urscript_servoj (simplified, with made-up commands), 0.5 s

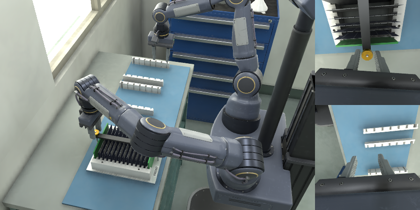R joints 9 17 2 92 -22 70 -90, 452 -328 180, 0 0 -100, 100 -1 0, 50. L joints 10 59 50 59 -59 88 -154, 607 127 125, 0 -1 -100, 16 99 0, 34. Torso joints 532. Base. Camera 197 908 1058, 16 -72 -68, -98 -22 0
right: servoj([0.1613, 0.2893, 0.0307, 1.6090, -0.3776, 1.2145, -1.5663])
right: rq_move(140)
left: servoj([0.1688, 1.0363, 0.8649, 1.0370, -1.0289, 1.5338, -2.6941])
left: rq_move(175)
set_torso([0.532])
set_base([0.000, 0.000, 0.0000])

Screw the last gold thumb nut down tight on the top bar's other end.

right: servoj([0.1609, 0.2885, 0.0310, 1.6073, -0.3772, 1.2170, -1.5667])
left: servoj([0.1277, 0.9979, 0.7487, 1.0367, -0.9327, 1.4876, -1.8140])
set_torso([0.531])
set_base([0.000, 0.000, 0.0002])
